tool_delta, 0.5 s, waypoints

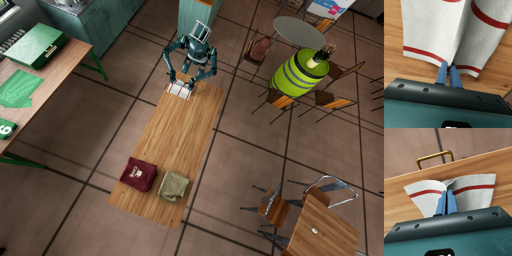R 7 1886 1355, 0 100 1, 35 -1 94, 2. L 256 1885 1263, 0 100 0, 35 0 94, 8. Base. Camera 2724, 14 93 35, 99 -15 0

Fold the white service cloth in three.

R499503481500500500498 L500504480500500500497 B500500500
